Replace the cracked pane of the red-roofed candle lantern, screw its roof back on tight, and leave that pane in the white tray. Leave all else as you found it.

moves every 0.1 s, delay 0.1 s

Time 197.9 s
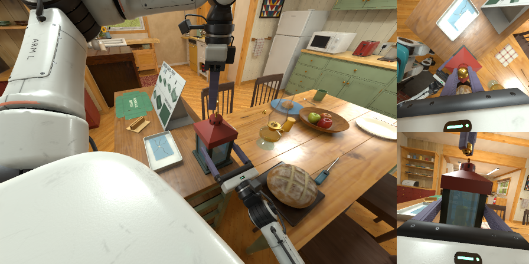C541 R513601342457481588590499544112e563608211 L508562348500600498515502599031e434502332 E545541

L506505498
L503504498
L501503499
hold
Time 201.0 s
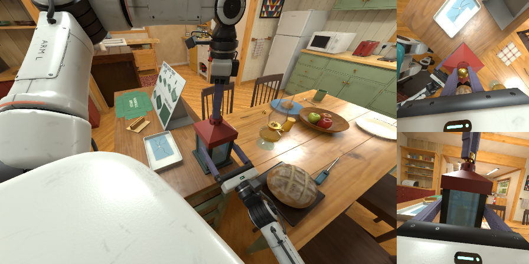C541 R513601342457482588590499544112e563609211 L511569347501600498515502599031e436503333 E545541

hold
L500501500
hold
hold
L500501500500505500500
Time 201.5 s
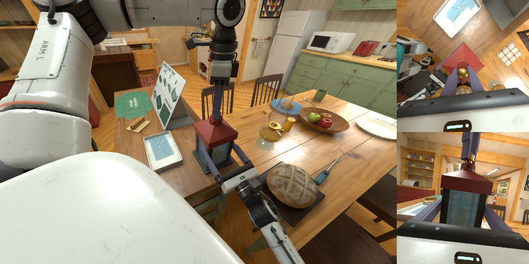C541 R513601342457482588590499544112e563608211 L511570347500600498515502599031e436503333 E545541

L500501500500511500500
L500501500500517500500
L500501500500523500500
L500501499500529500500
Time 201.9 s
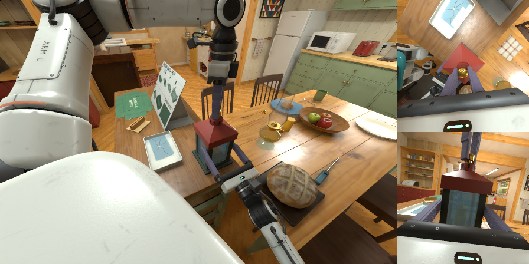C541 R513601342457482588590499544112e563608211 L511570347500600498530502595031e436504334 E545541

L500501499500533500500
L500501499500536500500e498508505
L500501499500536500500
L500501499500536500500
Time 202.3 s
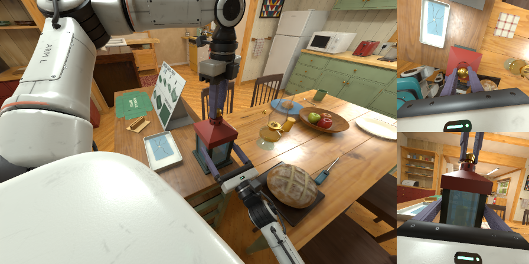C541 R513601342457481588590499544112e563609211 L511570347499600498572502570031e436506335 E545541

L499501499500536500500
L499501499500536500500
L499501499500535500500e498508503
L499501498500529500500
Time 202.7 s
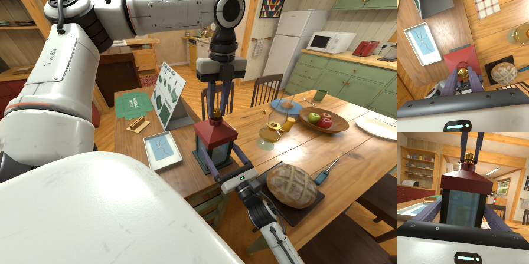C541 R513601342457481588590499544112e563609211 L512570346499600499598501522031e436508336 E545541

L499501498500524500500e498497498
L499501498499527500500
L499501498499533500500
L499501499500536500500
